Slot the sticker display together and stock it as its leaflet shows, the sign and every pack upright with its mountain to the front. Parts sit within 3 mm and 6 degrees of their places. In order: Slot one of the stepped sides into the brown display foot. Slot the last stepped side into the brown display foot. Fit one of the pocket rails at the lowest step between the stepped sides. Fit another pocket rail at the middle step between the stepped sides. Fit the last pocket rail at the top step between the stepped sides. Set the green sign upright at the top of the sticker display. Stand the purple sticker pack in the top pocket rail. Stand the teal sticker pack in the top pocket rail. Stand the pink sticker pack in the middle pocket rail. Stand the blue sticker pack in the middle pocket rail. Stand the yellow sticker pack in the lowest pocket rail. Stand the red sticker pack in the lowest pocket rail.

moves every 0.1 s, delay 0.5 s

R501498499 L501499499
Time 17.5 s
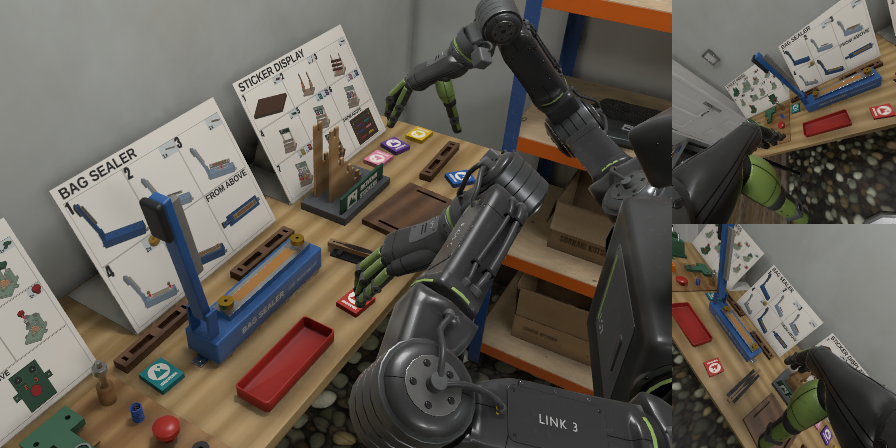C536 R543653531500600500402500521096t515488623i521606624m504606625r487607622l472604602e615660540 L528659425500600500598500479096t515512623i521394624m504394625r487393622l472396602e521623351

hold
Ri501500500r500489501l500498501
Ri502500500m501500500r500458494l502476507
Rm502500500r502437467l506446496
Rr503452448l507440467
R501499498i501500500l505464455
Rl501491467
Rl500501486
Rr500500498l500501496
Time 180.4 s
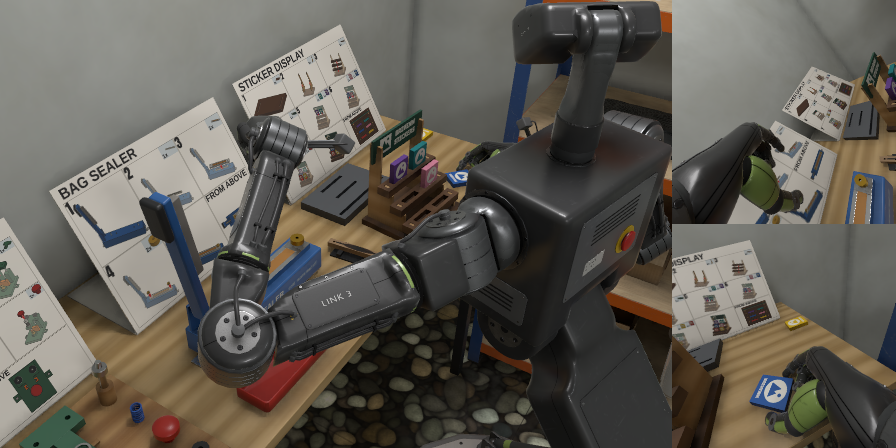C536 R584732611427565477470499595033t515513625i515579626m506544575r490540566l479539560e660719533 L475660508482591537516540410041t515492624i514415625m506457574r490459566l479461560e474656400

Rt502533491i503468490m500500497r500500497l501500497
Rt503531492m500500497r500500497
Rt505531492m500500497r500500497l500501498
Rt505527494i501472492m500500497r500500497l500500498
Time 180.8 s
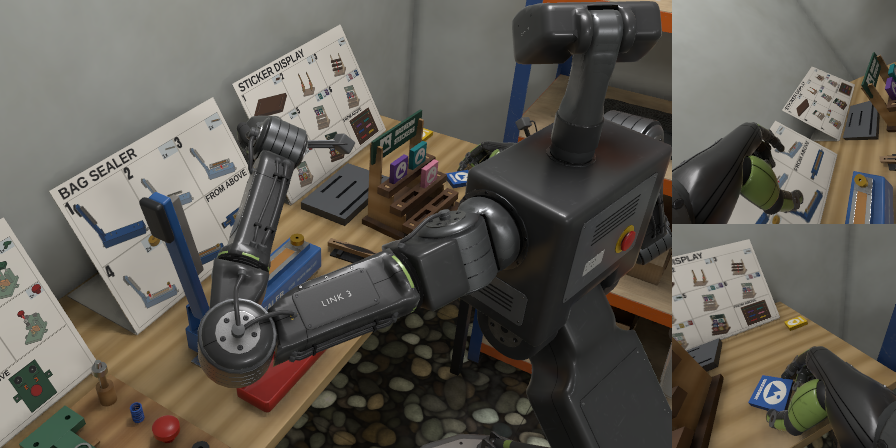C536 R584732611428565477470500595029t516515625i516575625m506544574r490540565l479539559e660719533 L475660508482591537516540410041t515492624i514415625m506457574r490459566l479461560e474656400

R501501499t503520496i503479495m500500497l500500498
R501495499t500515497i501484497m500500497r499500497l500500498
R500488499t499511498i500488498m500500497l500501498
R500484501t499509499i500490499m500500497r500501498
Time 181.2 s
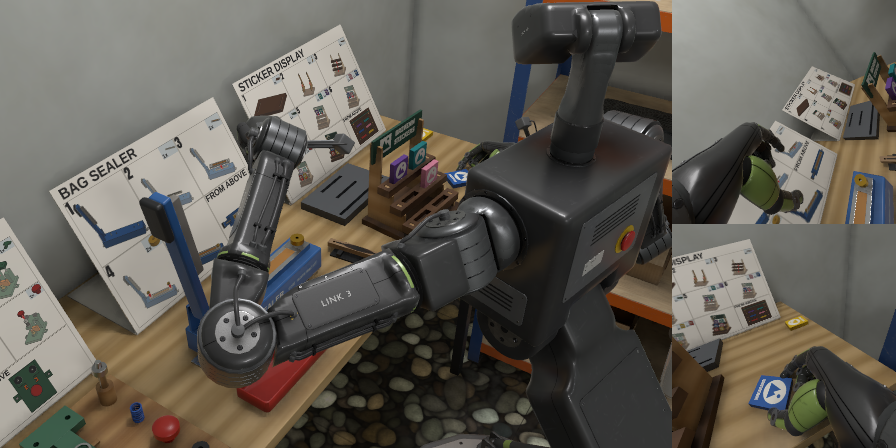C536 R583732611427565477470500595028t515516624i516575625m506544569r491540561l480540555e660719533 L475660508482591537516540410041t515492624i514415625m506457574r490459566l479461560e474656400

R500486501m500501498l500501499
R500491500t501513499i502487498r500502499
Rm500501499l499501499
Rt500512499i502488498
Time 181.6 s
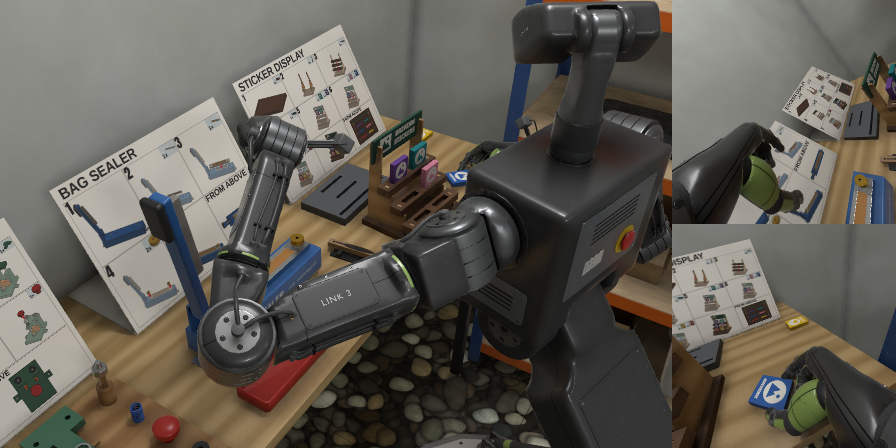C536 R583730611427565477470500595029t517515624i515575625m506544566r490540558l479540553e660718533 L475660508482591537516539410041t515492624i514415625m506457574r490459566l479461560e474656400

Rt500511498r499501499
Ri501489498
hold
R501498499501500500500t500514499i501487498r500501500
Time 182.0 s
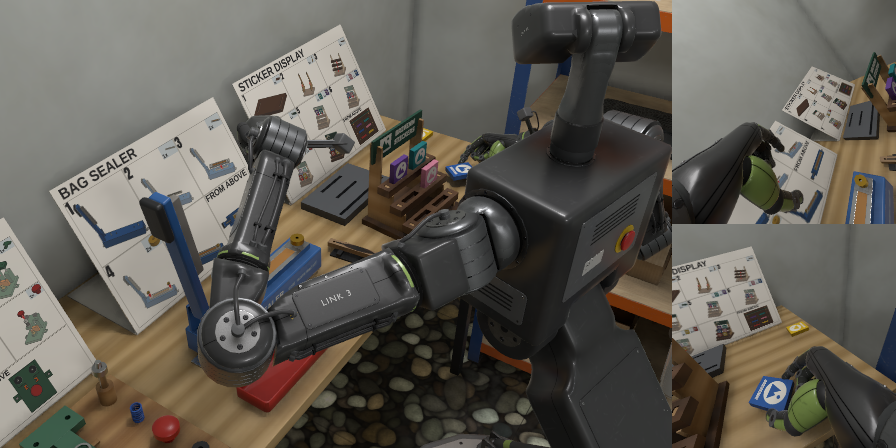C536 R583726611427565477470500595030t516515625i514575626m506545563r490541557l479541551e661717535 L475660508482591537516539410041t515492624i514415625m506457574r490459566l479461560e474656400

R502490494504497500500t500515498i502486497
R502481489507493499500
R500474487510490498500t500514498
R498472486512488498500i502487498
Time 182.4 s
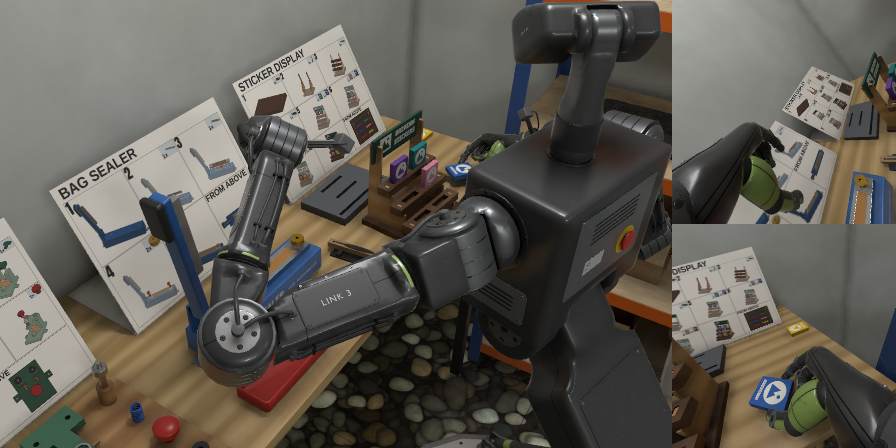C536 R583726611427564477470500595030t516515624i515575625m506545562r489543556l478542551e661717535 L475660508482591537516539410041t515492624i514415625m506457574r490459566l479461560e474656400

R496471487513487498500
R495472488513487498500t501516498i502486498
R493473488513487498500
R492474488513487498500
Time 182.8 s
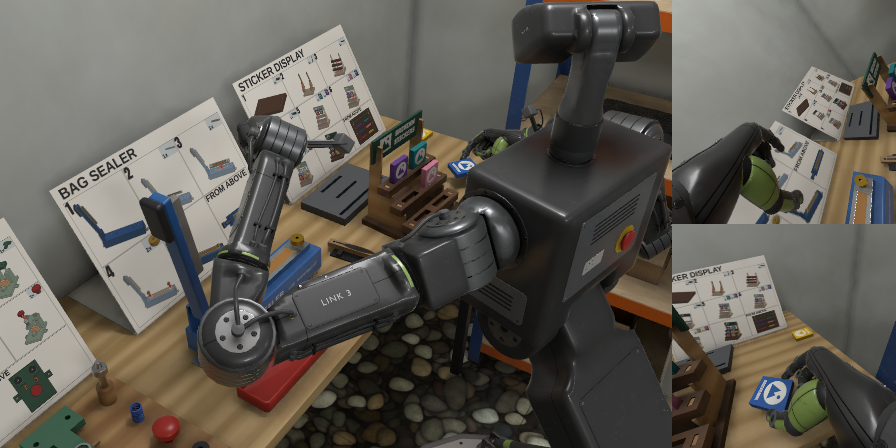C536 R584721608430567477463494593030t516515624i515574625m506545562r490543556l478542551e663716534 L475660508482591537516539410041t515492624i514415625m506457574r490459566l479461560e474656400

R491474488513487498500t501513498
R491475487513487498500e498494513
R490477487514488499500t501512498i500487497e497495513
R488478486514488499500t501511499i500488498e499493514
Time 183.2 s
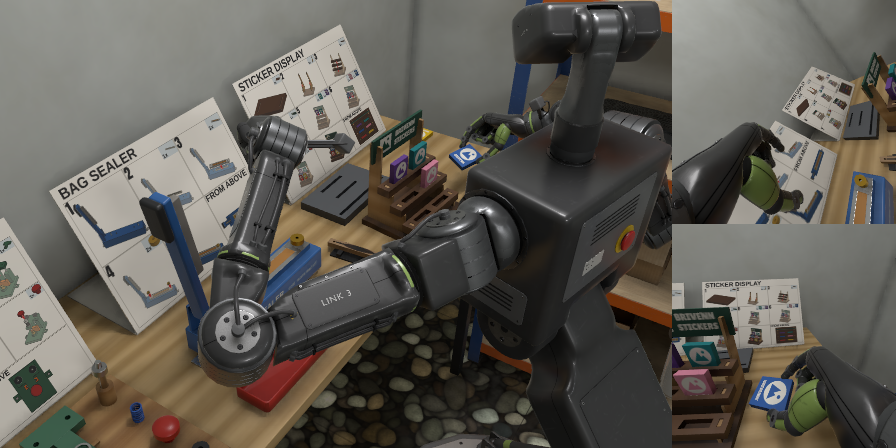C536 R582709602436574478446478581030t515515624i516575626m506545562r490543556l478542551e666713538 L475660508482591537516539410041t515492624i514415625m506457574r490459566l479461560e474656400

R489480486513488498500i501489498e499491515
R490481487513488498500t501513499i501488498
R489482486513487498500
R489484486513487498500
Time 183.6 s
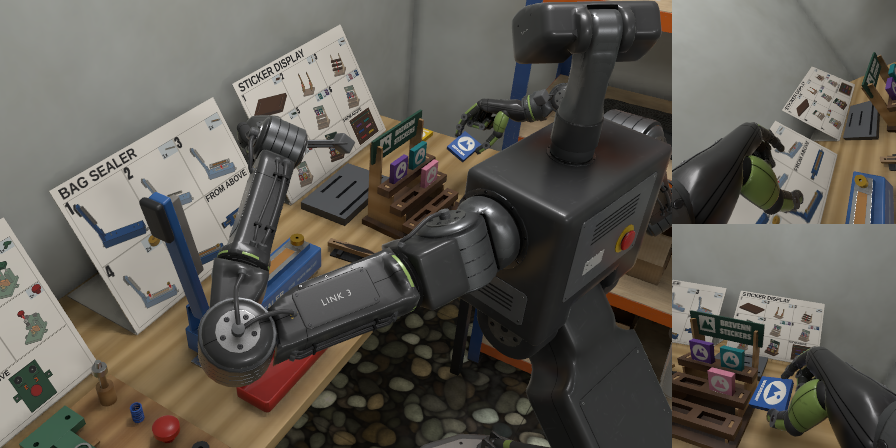C536 R579698597443580482431465563030t515515624i516575626m506545562r490543556l478542551e667709544 L475660508482591537516539410041t515492624i514415625m506457574r490459566l479461560e474656400

R490485485513488498500
R490486484514488498500t501512498i502489498
R490488484514488498500t501511498i502490498
R489490483513488498500
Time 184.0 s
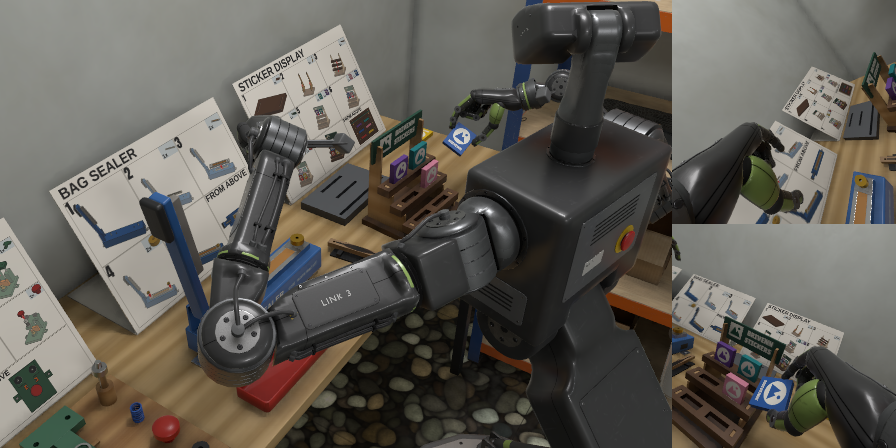C536 R574690591448585489420456541030t515514625i514574625m506545562r490543556l478542551e667706550 L475660508482591537516539410041t515492624i514415625m506457574r490459566l479461560e474656400

R489491483513488498500t501513498i502488498
R489492484514488498500t501517498i502484497
R489494484513488498500t501519497i502482496
R488496483513488498500
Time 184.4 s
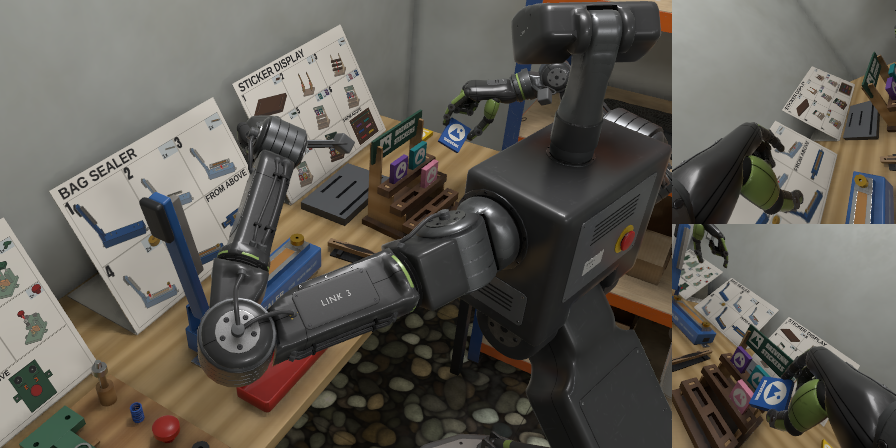C536 R569684585453588498413453516030t515514625i514574625m506545562r490543556l478542551e665701557 L475660508482591537516539410041t515492624i514415625m506457574r490459566l479461560e474656400

R488498484513488498500
R489499485513488498500t501517498i502483497
R490501485513488498500
R490502485514488498500
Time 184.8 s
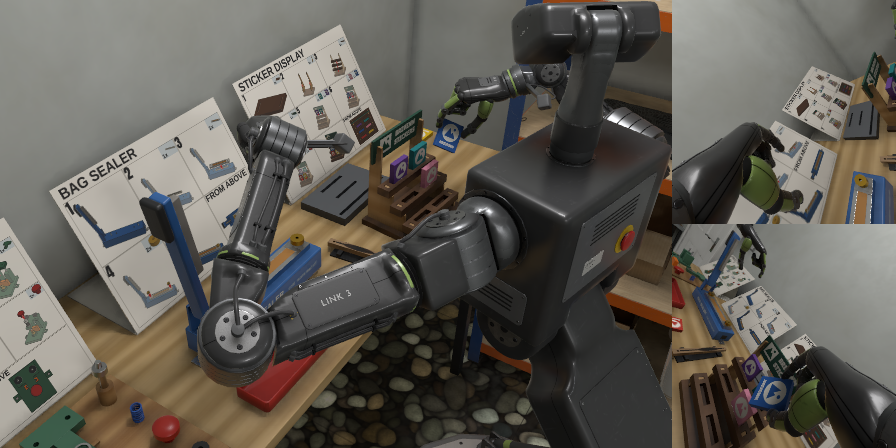C536 R565681578455589508411456490030t516515624i515574625m506545562r490543556l478542551e663697563 L475660508482591537516539410041t515492624i514415625m506457574r490459566l479461560e474656400

R489504486514488497500t500515498i501485497e484500508
R489507486513487497500t500514498i501486497
R489509488513488497500t500513499i501488498
R489511490513488497500t501512499i502489498
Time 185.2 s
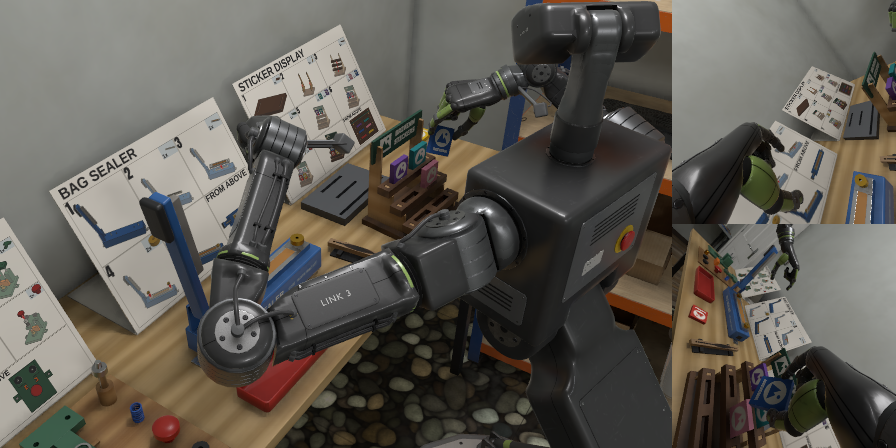C536 R559681572456588518413464466030t516515624i515574625m506545562r490543556l478542551e659694568 L475660508482591537516539410041t515492624i514415625m506457574r490459566l479461560e474656400

R489513492513488498500t500511498
R489516492513487497500i501490498
R488519493513488497500t501513498i501489498
R488522495512489497500t501516498i501486497
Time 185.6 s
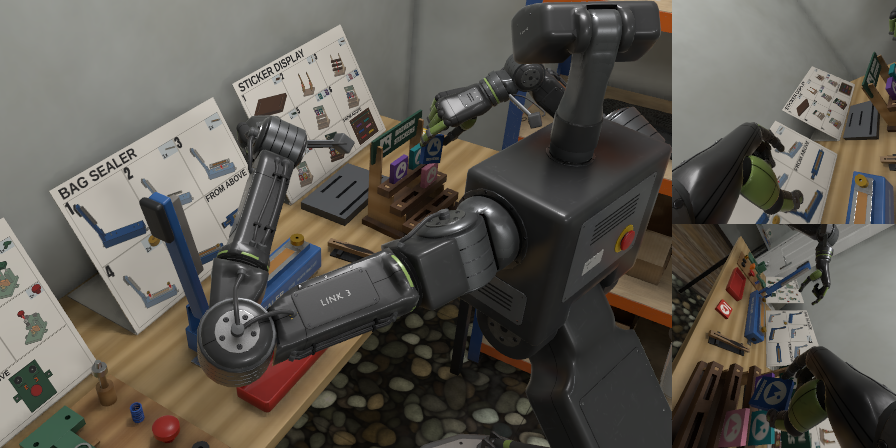C536 R554684566456585528421477444030t515515624i515574625m506545562r490543556l478542551e652693571 L475660508482591537516539410041t515492624i514415625m506457574r490459566l479461560e474656400

R492523497508493498500t501518498i502483497
R497521500503497500500
R500513500501499500500t501517498
Rt501515498i502485497
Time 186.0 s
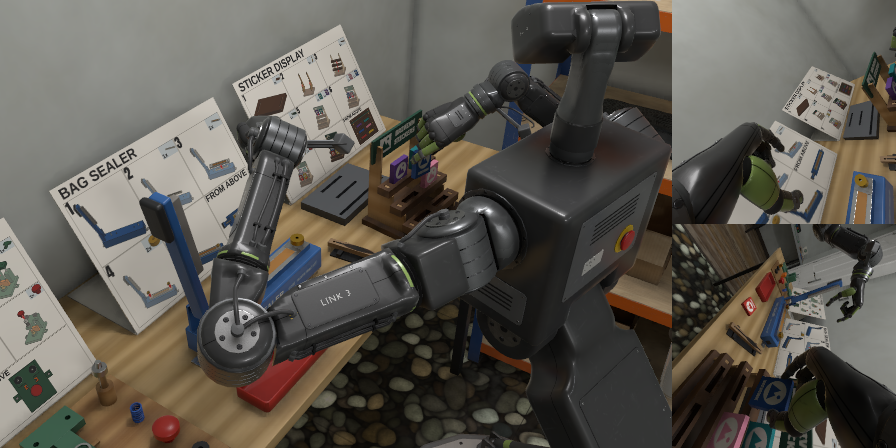C536 R549690563454581536432494427030t515514624i515574625m506545562r490543556l478542551e646694573 L475660508482591537516539410041t515492624i514415625m506457574r490459566l479461560e474656400

Rt500513498i501486497
R501499500t501512499i501488498
Rt501511499
Ri501489498
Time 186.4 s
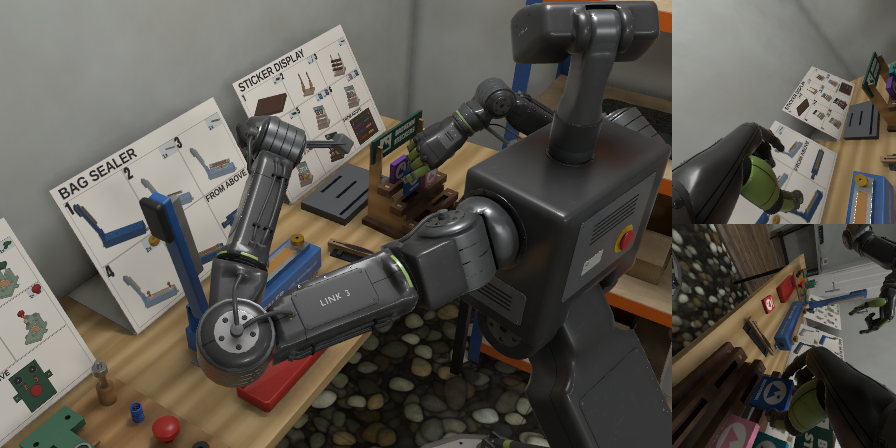C536 R545700563452578540439503421029t515515625i515575626m506545562r490543556l478542551e644697571 L475660508482591537516539410041t515492624i514415625m506457574r490459566l479461560e474656400

hold
R501503499499501502500t500513498
R500506498499502503500
R500504498
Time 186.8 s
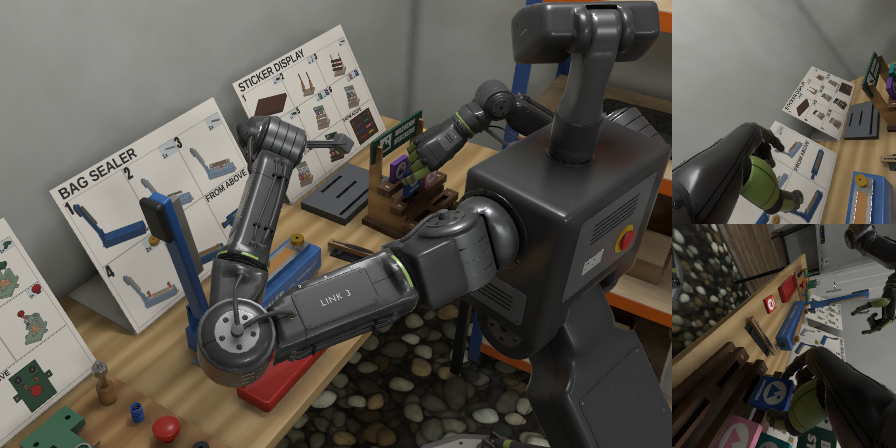C536 R545700563452578540439503421030t515514625i515574626m506545562r490543556l478542551e645697571 L475660508482591537516539410041t515492624i514415625m506457574r490459566l479461560e474656400

R501501499t501513498i502487498
Rt501514498
Ri501486497
hold
hold
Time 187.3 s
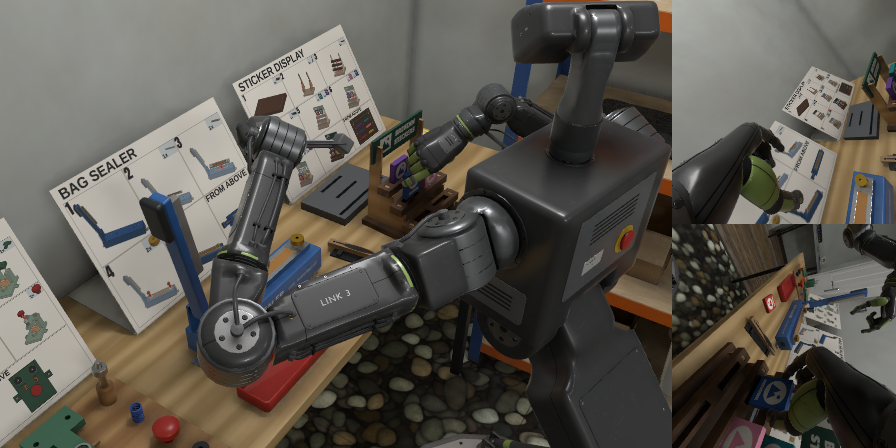C536 R545702562451578540438501422030t515515624i515575625m506545562r490543556l478542551e646698570 L475660508482591537516539410041t515492624i514415625m506457574r490459566l479461560e474656400

R500502500
R500505500
R500506500
R501505500
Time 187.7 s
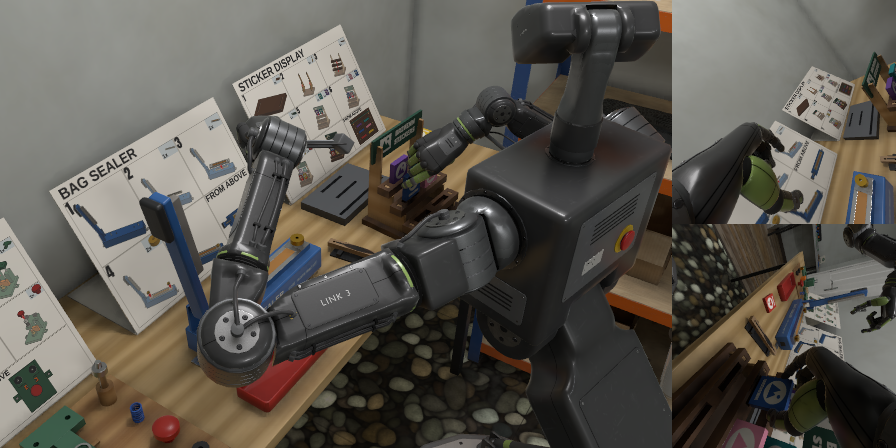C536 R545702562451577540437501422030t515515624i515575626m506545562r490543556l478542551e647699569 L475660508482591537516539410041t515492624i514415625m506457574r490459566l479461560e474656400

hold
hold
hold
hold
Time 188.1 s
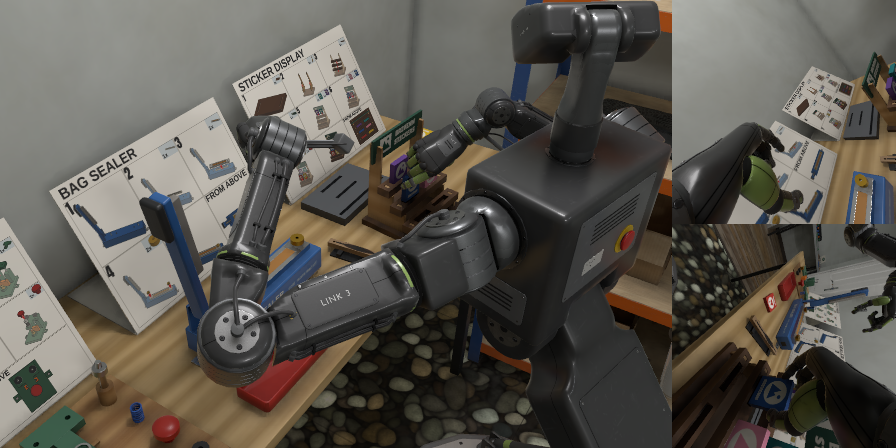C536 R545703562451577540437501422030t515515624i514574625m506545562r490543556l478542551e647699569 L475660508482591537516539410041t515492624i514415625m506457574r490459566l479461560e474656400

hold
R501504499500499500500
R501507500
R501505500500499500500
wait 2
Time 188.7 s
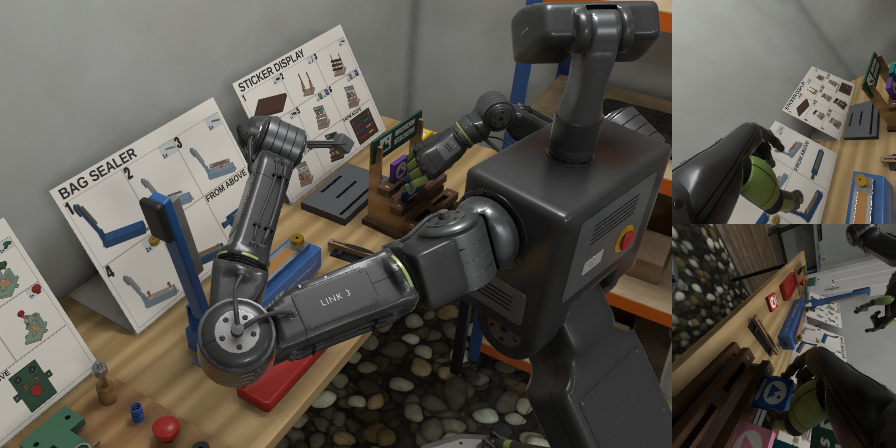C536 R545705562451578540437501422030t515515624i514574625m506545562r490543556l478542551e648699568 L475660508482591537516539410041t515492624i514415625m506457574r490459566l479461560e474656400

hold
Rt500507499i501493499
Rt501500500i501500500
Rt500498500i500502500
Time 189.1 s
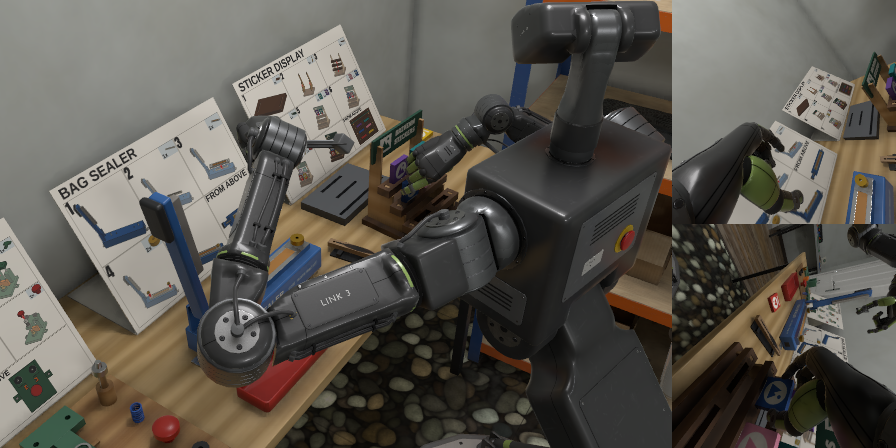C536 R545707562450577539438501421030t515515624i514575625m506545562r490543556l478542551e648700568 L475660508482591537516539410041t515492624i514415625m506457574r490459566l479461560e474656400

Rt500496500i500504500
Rt500492500i500509500m500499503r500499502l500499501
Rt500495500m500499506r500500504l501497503
Rt500498500m500500506r500499504l501499504
Rt500501500m500500506r500497504l501498504
R503492498m500500505r500497504l501499505e498501501
R507480494m500499504r500499505e497496505
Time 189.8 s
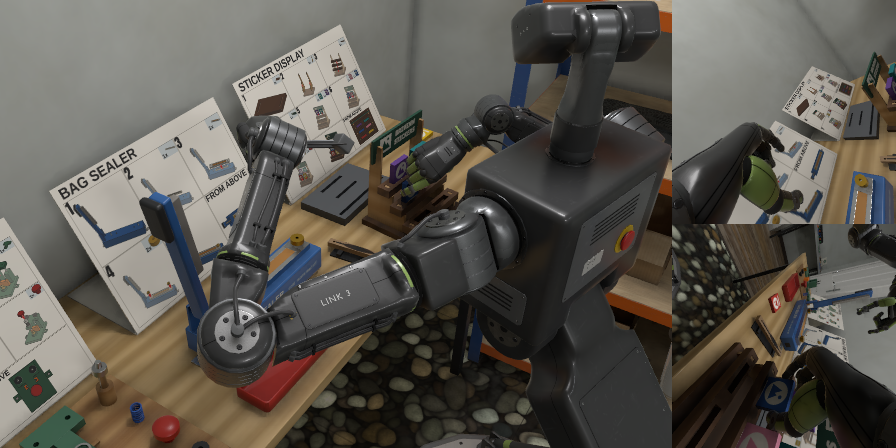C536 R545707562451578539439501421034t515512624i514577625m506545562r490543556l478542551e648700568 L475660508482591537516539410041t515492624i514415625m506457574r490459566l479461560e474656400

R509468493500501500500l500501503e495490510
R510460497500504500500m500500502l500500501
R509457506499508500500m500500501l500500501
R508455518497512501500
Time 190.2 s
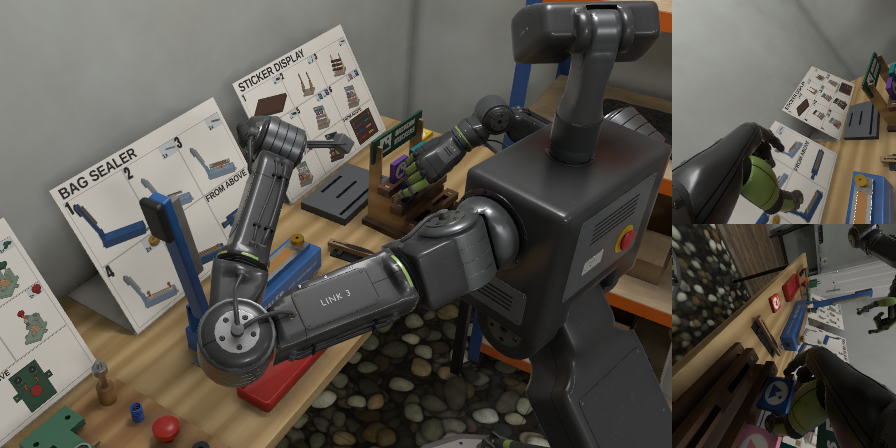C536 R545707562451578539439501421042t515508624i515585625m506544570r490541561l478540555e648700568 L475660508482591537516539410041t515492624i514415625m506457574r490459566l479461560e474656400

R506457528497516502500
R505465536497518501500
R505474542496518501500
R504482546496518501500
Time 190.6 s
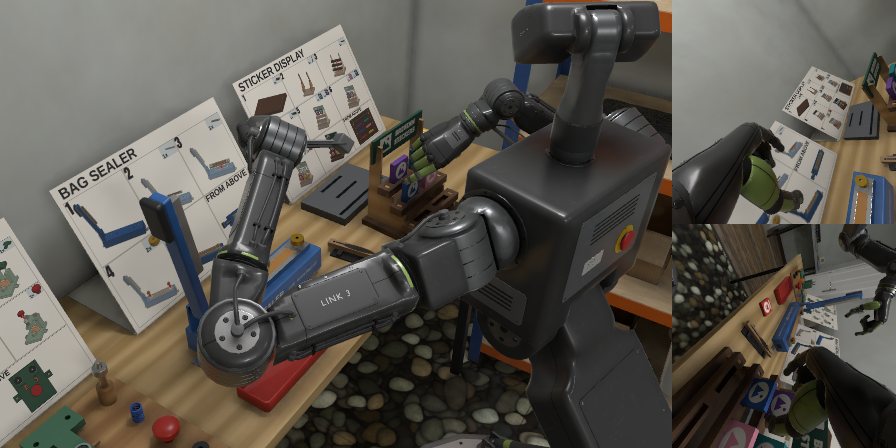C536 R548695560452577541436501423041t515508624i515585625m506543574r490540565l479539559e646696571 L475660508482591537516539410041t515492624i514415625m506457574r490459566l479461560e474656400

R503489549496519501500
R502495551497519501500e497498502
R503500553497518501500
R503505553497518501500
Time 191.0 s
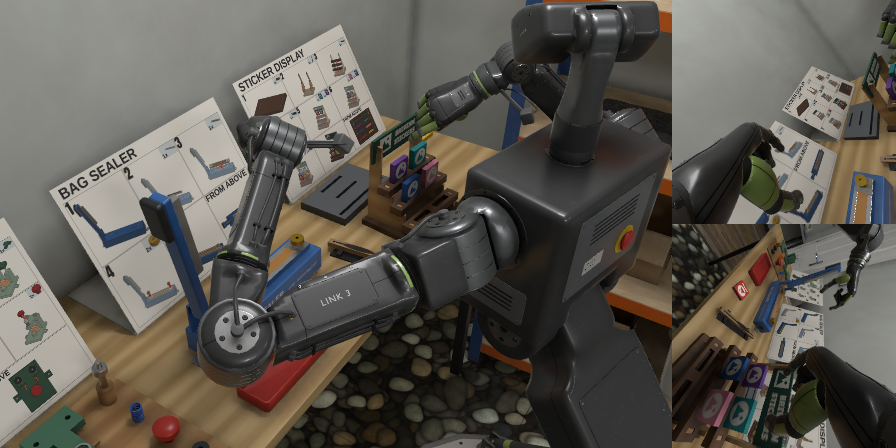C536 R551677572460579547421497439041t515508624i515585625m506544574r490540566l479539559e643687578 L475660508482591537516539410041t515492624i514415625m506457574r490459566l479461560e474656400

R504509552497518501500
R504511552497518500500 L501499499
R505513551497518499500
R505516549497518499500
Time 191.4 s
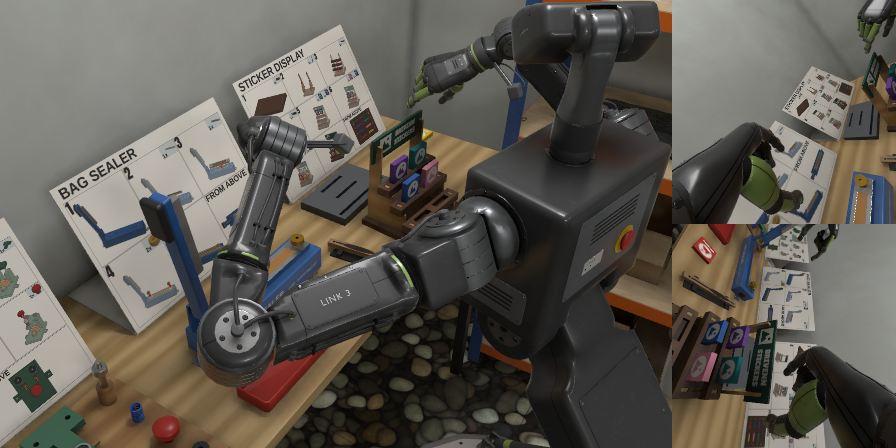C536 R553673593473582551407492463041t515508624i515585625m506544574r490540566l479539559e642683580 L475660508482591537516539410041t515492624i514415625m506457574r490459566l479461560e474656400

R505521547498519499500
R504524544499519499500
R502528541499518498500
R501531537499518498500
